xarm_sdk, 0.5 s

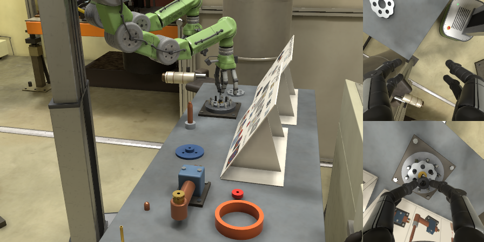R 511 75 102, 0 2 -100, -26 97 2, 22, tips 18 -18 147, 18 20 148, -18 59 146, -18 -59 147. L 410 390 170, 0 0 -100, -97 -26 0, 90, tips 19 53 146, 18 -53 147, -18 -53 147, -18 54 146. Base. Camera 216 -1564 699, 6 91 -41, 100 -8 -2
right.set_servo_cartesian([511.3, 74.6, 102.0, 178.6, 0.1, -164.9])
right.set_gripper_position(150)
right.move_thumb(18.3, -18.3, 146.9)
right.move_index(18.4, 19.9, 147.6)
right.move_middle(-18.4, 59.0, 146.1)
right.move_ring(-18.4, -58.9, 146.5)
left.set_servo_cartesian([409.6, 390.2, 170.2, 179.9, 0.1, -75.2])
left.set_gripper_position(603)
left.move_thumb(18.8, 52.8, 146.2)
left.move_index(18.4, -52.7, 146.9)
left.move_middle(-18.4, -52.9, 146.7)
left.move_ring(-18.4, 53.6, 146.4)
base.move(0.0, 0.0, 0.0)

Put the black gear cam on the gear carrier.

right.set_servo_cartesian([511.7, 74.8, 91.8, 178.6, 0.1, -165.0])
right.set_gripper_position(46)
right.move_thumb(18.3, -15.9, 146.1)
right.move_index(18.4, 15.7, 146.4)
right.move_middle(-18.4, 59.4, 146.1)
right.move_ring(-18.4, -59.1, 146.1)
left.set_servo_cartesian([409.7, 390.2, 170.2, 179.9, 0.1, -75.2])
left.set_gripper_position(606)
left.move_thumb(18.8, 52.9, 146.1)
left.move_index(18.4, -52.9, 146.5)
left.move_middle(-18.4, -52.8, 146.3)
left.move_ring(-18.4, 53.4, 146.4)
base.move(0.0, -0.1, 0.0)
